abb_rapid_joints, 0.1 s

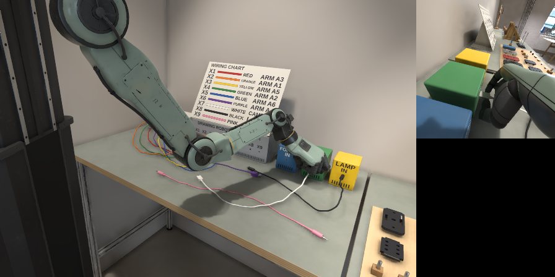R joints -42 31 72 -34 -74 87, 682 407 41, 27 32 -91, 81 -59 3, 8, tips 19 37 127, 24 75 131, 8 54 76, -14 52 67. Torso joints 662. Base. Camera 350 -508 493, -7 93 -36, 99 9 4
MoveAbsJ [-42.2,30.9,72.2,-34.4,-73.8,87.5], vmax, fine, tool0;
g_MoveTo 8.2;
Set_thumb [19.2,37.3,127.5];
Set_index [23.6,75.1,130.7];
Set_middle [8.1,54.2,75.7];
Set_ring [-13.6,52.3,67.1];
Set_torso [662.3];
Set_base [0.0,0.0,0.0];

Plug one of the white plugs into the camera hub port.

g_MoveTo 12.6;
Set_thumb [21.2,35.3,128.5];
Set_index [22.8,79.7,130.1];
Set_middle [8.1,53.2,82.7];
Set_ring [-13.6,48.3,75.1];
Set_base [-0.1,0.0,0.0];
